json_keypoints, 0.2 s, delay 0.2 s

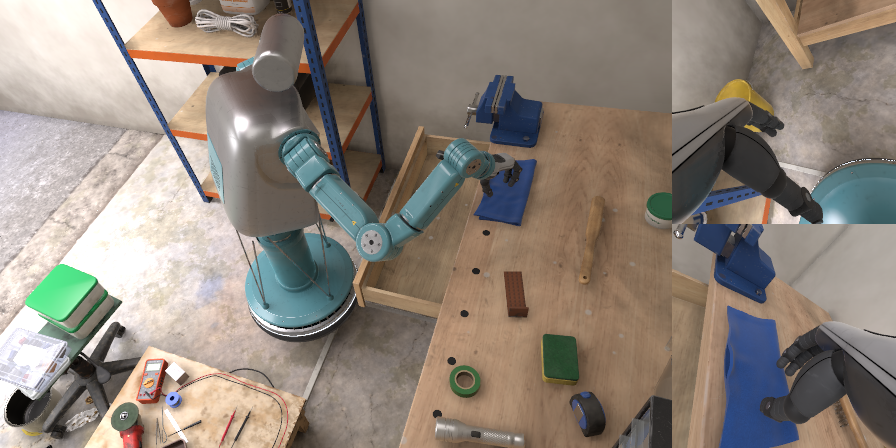R 533 -514 946, 10 -2 -99, 99 14 10, 42, tips 15 18 124, 21 76 125, 4 76 125. L 244 -47 536, -29 0 -96, -96 0 29, 96, tips 15 12 123, 21 -106 124, 4 -106 125. Camera -52 -1260 1960, 13 64 -76, 90 -39 -17
{"right": {"points": [521.1, -511.8, 1065.3, 502.2, -518.2, 942.9, 563.8, -509.5, 948.9], "thumb": [14.9, 18.2, 124.1], "index": [21.0, 75.7, 124.9], "middle": [3.7, 75.7, 125.3]}, "left": {"points": [278.7, -46.7, 650.9, 188.7, -46.8, 552.6, 299.9, -47.0, 519.4], "thumb": [15.2, 11.9, 123.1], "index": [21.2, -105.6, 124.3], "middle": [4.1, -106.2, 125.3]}}

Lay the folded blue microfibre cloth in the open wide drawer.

{"right": {"points": [514.4, -530.7, 1060.7, 493.4, -544.0, 939.2, 549.5, -517.0, 942.6], "thumb": [15.0, 18.0, 124.1], "index": [21.0, 75.8, 124.9], "middle": [3.7, 75.8, 125.2]}, "left": {"points": [278.6, -46.9, 651.0, 188.8, -47.0, 552.5, 300.0, -47.2, 519.5]}}
